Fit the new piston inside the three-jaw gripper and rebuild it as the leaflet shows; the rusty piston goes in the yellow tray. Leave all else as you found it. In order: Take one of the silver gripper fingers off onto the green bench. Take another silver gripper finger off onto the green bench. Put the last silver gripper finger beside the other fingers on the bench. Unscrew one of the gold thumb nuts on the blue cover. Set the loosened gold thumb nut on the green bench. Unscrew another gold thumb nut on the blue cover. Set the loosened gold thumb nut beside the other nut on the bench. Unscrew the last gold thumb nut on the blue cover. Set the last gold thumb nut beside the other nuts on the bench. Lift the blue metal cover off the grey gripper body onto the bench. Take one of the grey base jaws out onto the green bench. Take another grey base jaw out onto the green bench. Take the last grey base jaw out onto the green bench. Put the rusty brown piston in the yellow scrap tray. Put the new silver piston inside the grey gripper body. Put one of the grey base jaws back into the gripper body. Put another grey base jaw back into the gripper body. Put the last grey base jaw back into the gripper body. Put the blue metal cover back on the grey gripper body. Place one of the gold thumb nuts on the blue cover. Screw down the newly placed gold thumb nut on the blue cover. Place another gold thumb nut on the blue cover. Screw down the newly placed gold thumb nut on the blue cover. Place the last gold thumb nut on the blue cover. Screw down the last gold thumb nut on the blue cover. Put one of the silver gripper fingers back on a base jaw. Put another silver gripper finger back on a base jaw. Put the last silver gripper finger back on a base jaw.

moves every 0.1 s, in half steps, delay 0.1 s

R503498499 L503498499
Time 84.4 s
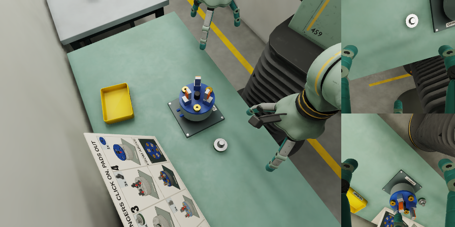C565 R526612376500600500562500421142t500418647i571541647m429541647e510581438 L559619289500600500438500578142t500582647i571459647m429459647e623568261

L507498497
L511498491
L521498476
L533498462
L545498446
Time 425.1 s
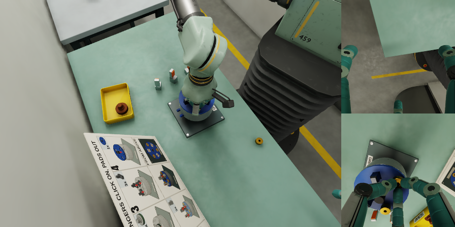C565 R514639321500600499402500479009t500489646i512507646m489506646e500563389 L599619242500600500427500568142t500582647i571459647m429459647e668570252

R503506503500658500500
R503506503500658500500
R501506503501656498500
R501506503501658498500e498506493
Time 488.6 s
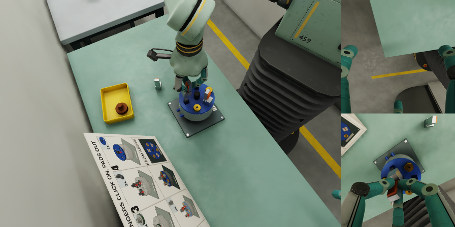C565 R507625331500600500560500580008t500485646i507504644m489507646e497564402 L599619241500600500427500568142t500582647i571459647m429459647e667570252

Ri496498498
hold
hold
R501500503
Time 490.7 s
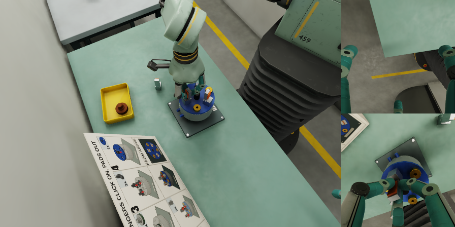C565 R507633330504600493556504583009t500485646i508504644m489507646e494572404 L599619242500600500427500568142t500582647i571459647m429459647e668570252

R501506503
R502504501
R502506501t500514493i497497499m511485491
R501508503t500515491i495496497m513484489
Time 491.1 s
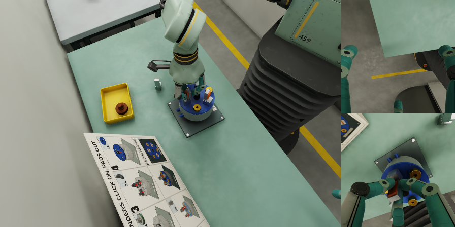C565 R507634330504600492556504583009t500485646i508504644m489507646e494572404 L599619242500600500427500568142t500582647i571459647m429459647e668570252

R501508503t500517491i492495496m515483488
R501508503t500516491i491494495m515482487
Ri492495495
hold
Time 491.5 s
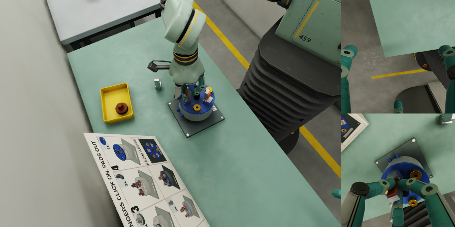C565 R506634330504600492556504582008t500485645i507504644m489506645e494572405 L599619242500600500427500568142t500582647i571459647m429459647e667570252

hold
R501500503
R501494503
R501492503
hold
Rt500512494i498499499m510486492
hold
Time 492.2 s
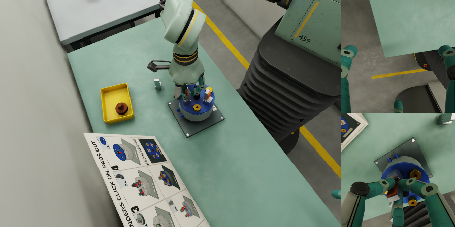C565 R506634330504600493556504583008t500485645i507504644m489506645e494572404 L598619241500600500427500568142t500582647i571459647m429459647e667570252

Rt500514493m511485491
Ri497498498
Rt500516491i495496497m513484489
Rt500517491i492495496m515483488
Rt500514493i494496496m512487491
Rt500505498i498499499m504495497
R502494501t500499500i501501500m499500500
Rt500498500i502502500m498501500
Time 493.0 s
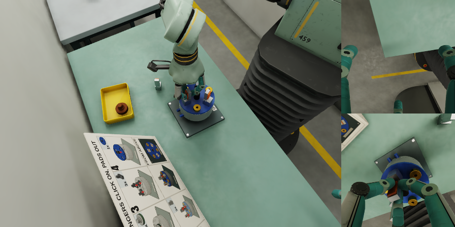C565 R506634330504600493556504583009t500485646i508504645m489507646e494572404 L599619242500600500427500568142t500582647i571459647m429459647e668570252

Rt500497500i504502500m497501500
Rt500496499i505502500m497501499
Rt500491500i511506501m491505500
Rt500493501i510506502
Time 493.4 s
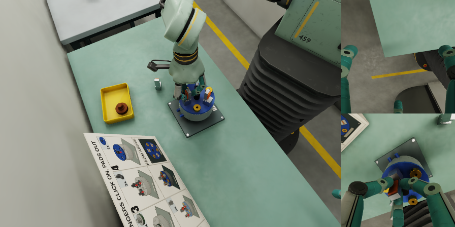C565 R507633330504600493556504583016t500481646i511506645m486508646e494572404 L599619242500600500427500568142t500582647i571459647m429459647e668570252

Ri508505502
Ri505503501
hold
R501498503
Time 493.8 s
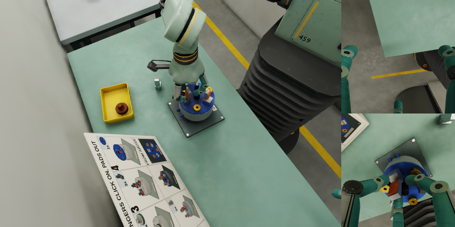C565 R506633330504600493556504583035t500474647i521512646m478513646e494572404 L599619242500600500427500568142t500582647i571459647m429459647e668570252

R501496503
R501484503
R501466503t500498500i501501500m499501500
R499438504
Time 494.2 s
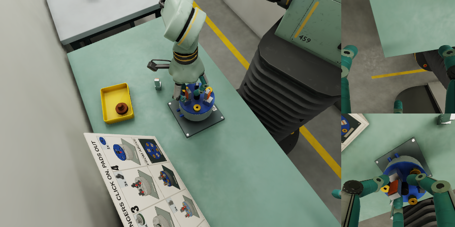C565 R506632330504600493556504583036t500474647i523513646m477513646e494571405 L599619242500600500427500568142t500582647i571459647m429459647e668570252

R493422512502500501500i501501500
R468434539m499500500
R442466570504498501500
R421508592506498502500
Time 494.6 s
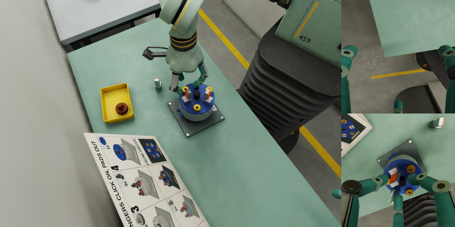C565 R503622334503600493556504583039t500472647i523513647m476514646e496566409 L599619241500600500427500568142t500582647i571459647m429459647e668570252

R413538602505498504500e493524581
R415562601507498505500
R420576594
R430592583507498503500
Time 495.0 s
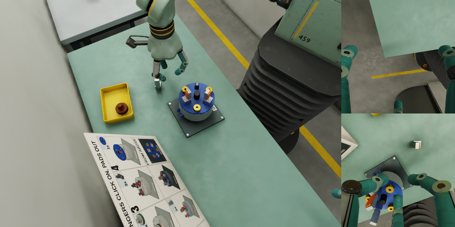C565 R490628348502600496555502583039t500472647i524513647m476514646e495569419 L598619242500600500427500568142t500582647i571459647m429459647e668570252

R439600571506498502500
R457598552505498504500
R474586535503498503500
R489556519
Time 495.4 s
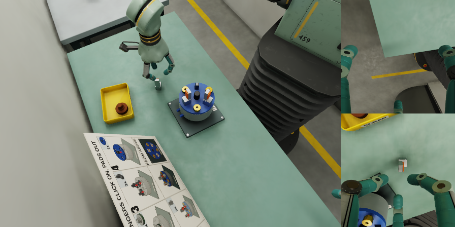C565 R481644358501600499554501584039t500472647i524513647m476514646e493578428 L598619242500600500427500568142t500582647i571459647m429459647e667570252

R496530509
hold
R502500501
hold
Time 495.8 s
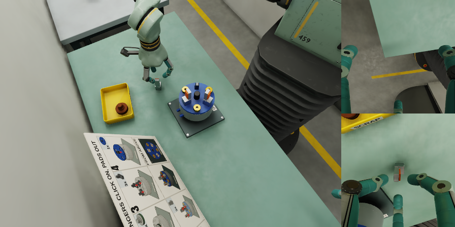C565 R480650360500600500554500584039t500472647i524513647m476514646e492582429 L598619242500600500427500568142t500582647i571459647m429459647e667570252

hold
R503510499
R503524499500502500500
R503542499
R504552500
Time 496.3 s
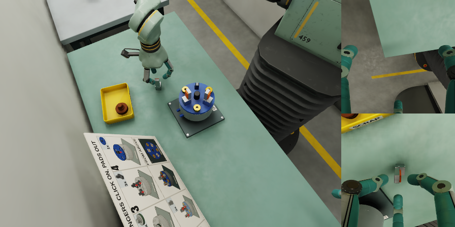C565 R480653360500600500555500584039t500472647i524513647m476514646e492583429 L598619242500600500427500568142t500582647i571459647m429459647e667570252

R502550501
R504540501
R502524501
hold
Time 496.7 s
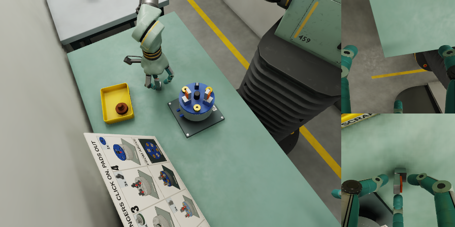C565 R480660360500600500555500584039t500472647i524513647m476514646e491586428 L598619242500600500427500568142t500582647i571459647m429459647e667570252

hold
Rt500505500i496498500m503498500
Rt500512500i490494500m510494500
Rt500512500i490494500
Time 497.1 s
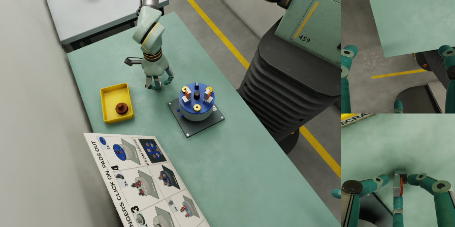C565 R480661359500600500555500584035t500475647i522513647m477513646e491587428 L598619242500600500427500568142t500582647i571459647m429459647e667570252

Rt500512500i489494500m511494500
Rt500506500i495497500m505497500
Rt500500499i499500500m505497500
Rt500505497i494496496m504498497
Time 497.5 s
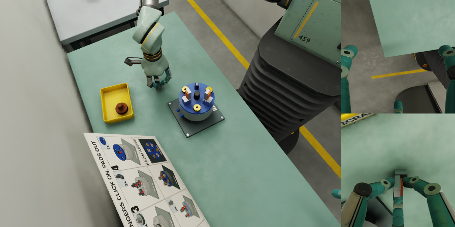C565 R480660359500600499555500584014t500485648i514509648m488507647e491587428 L598619242500600500427500568142t500582647i571459647m429459647e667570252

Rt500511494i486491491m511494493
Rt500517492i480487487m516491488
Rt500514493i483488489m513492491
Rt500511495i487489492m509495495
